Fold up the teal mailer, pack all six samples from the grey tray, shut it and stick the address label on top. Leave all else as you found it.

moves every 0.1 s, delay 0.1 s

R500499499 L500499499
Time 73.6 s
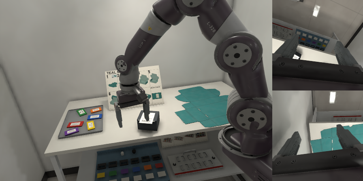C524 R693606462501600501404501471094e674499417 L488596392499600500404500471094e535494367

R495501504500504500500 L503501505500497500500
R487505513500511500489 L508505516500492500492
R476509524501519501500 L514510530501486500500
R466513535501527501484 L519514543501480500488
R460515541501532501500 L522517551501476499500
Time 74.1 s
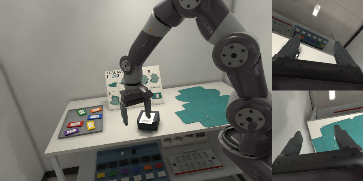C524 R685608469500600501400500491069e672501421 L492599401499600500409500458075e535495371

R458516543502534502484 L523518554501474499488
R457516542502534502500 L524518553502474500500
R457515541502534502485 L524518552502475500488
R458515541502534502500 L524517552503475499500
R458515542503533502484 L524517553503475499489
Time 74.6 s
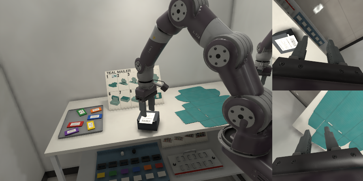C524 R663617491499600503413498550036e662512437 L504608429500600501438500422050e536502387

R457515542503533502500 L524517553502474500500
R457516542502534502480 L523518553502474500488
R463514537502530501500 L524518553502475499500
R472510528502522501500 L524518553503475499488
R483505516502514501500 L524517553503475500500
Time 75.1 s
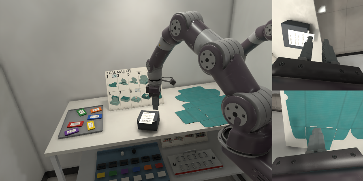C524 R642625512500600505454495588000e651530449 L516618457499600502479502402016e539514405

R493501506502506501500 L524517553503475500485
L521515545502478500500
L516511534502483500500
L509506521502489500500
L504503509
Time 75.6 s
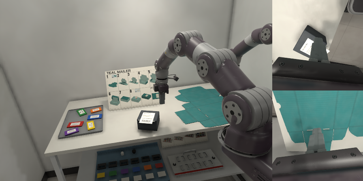C524 R639626515499600507461493592000e648534451 L527626480498600504517504401000e545531419

hold
hold
hold
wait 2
L499498498
R500498498
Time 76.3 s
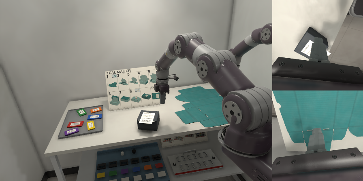C524 R639626515499600507461493592000e648534451 L527626481498600505519505402000e545534421

hold
hold
hold
B501499500
B505493499
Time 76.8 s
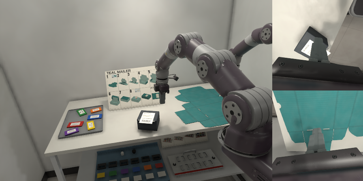C524 R639626515499600507461493592000e648534451 L527626481498600505519505402000e545533421

B513483498
B522471496
B529462494
B534455493
B537451493
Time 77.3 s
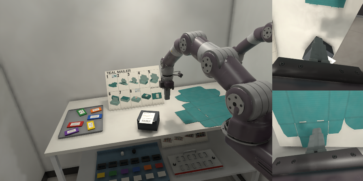C524 R651626528499600507462493592000e657535462 L538626496498600505517505402000e554534433

B537450494
B535454494
B531460494
B524469495
R498498497 B515479497
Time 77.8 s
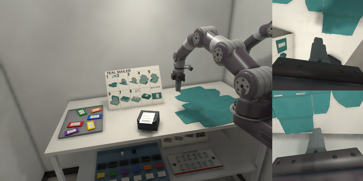C524 R673626551499600507465493593000e678534485 L560626522498600505515505401000e574533458

B507491499
hold
hold
hold
hold
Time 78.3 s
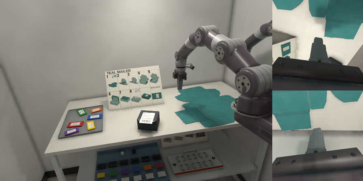C524 R675625554500600507465493593000e682533490 L562626524498600505515505401000e578533464

hold
hold
hold
hold
hold
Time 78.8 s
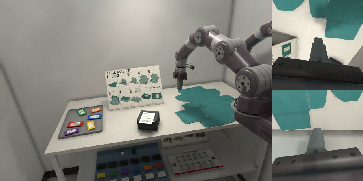C524 R676626555499600507465493593000e682534490 L562626525498600505515505401000e578533464

hold
R500501499 L500501499
R500506499e500509501 L500506499e500509501
R500513499e500517501 L500514498e500517501
R500521498e500524501 L500521498e500524501
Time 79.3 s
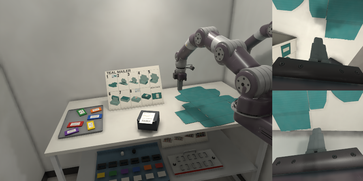C524 R676628554499600507465493593000e682535490 L562628525498600505515505401000e578534464

R500526499e500527502 L500526499e500527502
R500524499e500526502 L500524499e500526502
R500521499e500524501 L501522499e500524501
R500520498e500523501 L501520498e500523501
R500519498e500523501 L500519498e500523501
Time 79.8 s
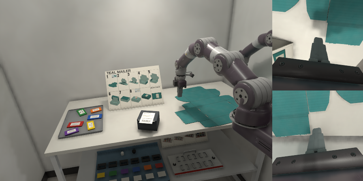C524 R676641554499600507465493593000e682547491 L562641525498600505515505401000e578546464

R500519499e500523501 L500518499e500523501
R500520499e500524501 L500520499e500524501
R500520499e500524501 L500520499e500524501
R500518499e500523500 L500519498e500523500
R500512499e500518499 L500513499e500518500
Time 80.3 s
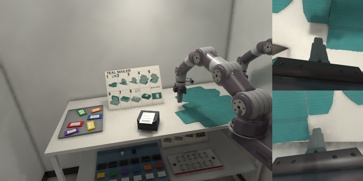C524 R676652555499600507465493593000e682558491 L562652525498600505515505401000e578557464

R500505498 Le500510500
hold
hold
hold
hold
R501507498 L501507498
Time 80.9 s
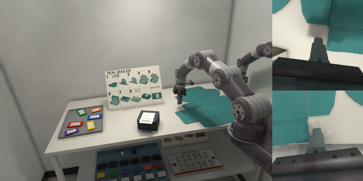C524 R676654554499600507465493593000e682562490 L562654525498600505515505401000e578561464

R502515497 L502515497
R502521496 L503522496
R502522497 L502523497
R501519497 L501519497
R501512498 L501512498
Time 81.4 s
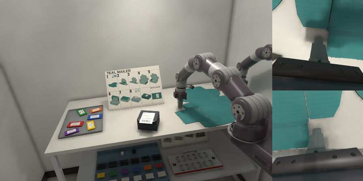C524 R677662554499600507465494593000e682567492 L563662524498600505515505401000e578566465

R500507498 L501506498
hold
hold
R503504487 L504504487
R506501476 L507501476
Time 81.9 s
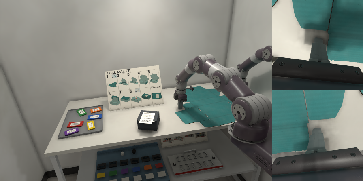C524 R677664553499600507465493593000e683568492 L563664524498600506515506401000e578567466

R508501466 L509501466
R509501465 L509501465
R507500475 L506500475
R503497489 L503498490
R500489499 L500489499
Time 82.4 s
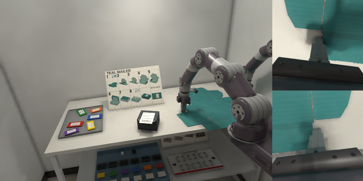C524 R680664542499600508465492593000e684559487 L566664512498600506515506401000e579558461

R498482501 L502482499
R492485498499501500500 L512483490501502501500
R483492495499502500514 L524490480502503503521
R471497493499502500513 L536493471502504505500
R461498492498502500525 L544492466503505506535
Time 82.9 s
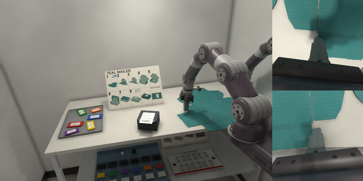C524 R676658541499600506466494594006e682555486 L571658509496600507513507401013e583550458

R457498491498502500500 L548492464503505506500
R457498491498503500538 L550493463503505506523
R457498491498503500500 L552496465502504503500
R456498492498503500519 L554499467502502501506
R456498492499503500500 L554502469
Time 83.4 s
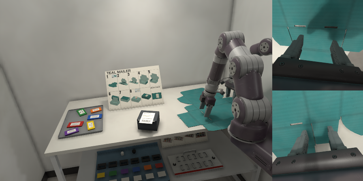C524 R655658537500600503471498596051e670556484 L596655491487598514503514401071e601539448

R458498492499503500524 L555503470501500499506
R466498493499502501500 L556503470502500498500
R476500495499501501500 L554504472502501498506
R488508497 L541511479503501497500
R496517498e496507502 L527518487504501496500e511518488
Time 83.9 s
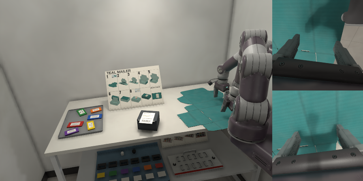C524 R635657534501600500475500597094e659560482 L625656476487598518502518402089e619538437

R499519499e498506504 L513520494504501497500e503521491
R500515499e499505504 L504517498e500518496
R500508500 L500509499e499510500
L500503500500500499504e498504500
L500500501
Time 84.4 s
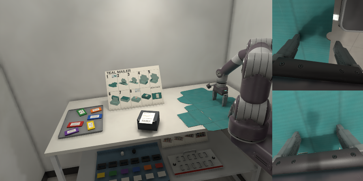C524 R634663534500600501475499597094e657563484 L632665472491597523502523403089e622546433

L500499501500500500497
hold
L500500500
hold
hold
hold
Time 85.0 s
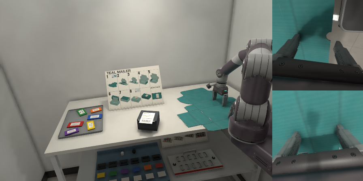C524 R634663534500600501475499597094e658563484 L632665472491597523502523403090e621547433

hold
hold
L500500501
L500500502
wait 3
L498499505
L496499510
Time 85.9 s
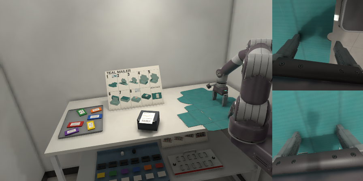C524 R634663534500600501475499597094e658563484 L632665473491597523502523403090e621547433

L496498509
L498494505e497497499
L500490504e497495495
L500487504
L500484506500501501500
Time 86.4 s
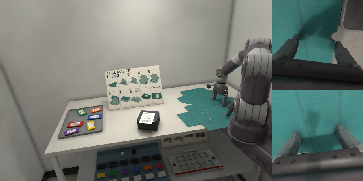C524 R634663534500600501475499597094e658564484 L631663475491597522502522403091e620546434

L499482509
R501507497 L499480512
L499477515
L499476519502500499500
L497477522503500498500
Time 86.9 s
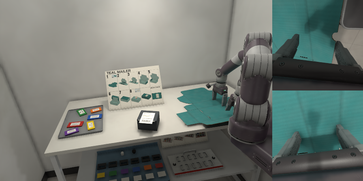C524 R634663534500600500475500597093e658564485 L629654478490597521501521402092e618539434

L496480523503501497500
L494482523502501496500
L493488523501500495500
L492494523500500494490
L492500523499501494500
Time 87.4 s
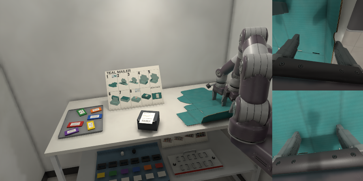C524 R634663534500600500475500597093e658564485 L627645489496597522503522403091e614535435

L492504523499501495485
L493509521500500496500
L493514518501500497487
L494519514
L496521510501500500488
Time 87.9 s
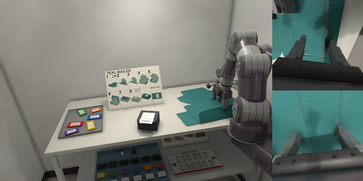C524 R634663534500600501475499597093e658564484 L623648500505598520505520402058e610540444

L497522506
L498521507501500500497
L498523506
L498523505
L498522503
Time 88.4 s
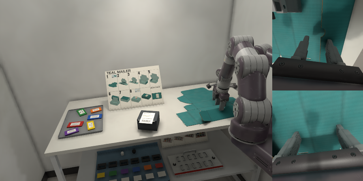C524 R634663533500600501475499597094e657564485 L622654503504598519505519402044e610545449

R499501502 L499501502500500500500
R499501502500500500500
L500501502
hold
hold
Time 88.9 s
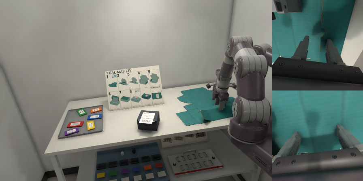C524 R634663534500600501475499597094e657564484 L622654504504598518505517402044e610545449

hold
hold
L501502497501501499500
L501501493
L503493485499501500500
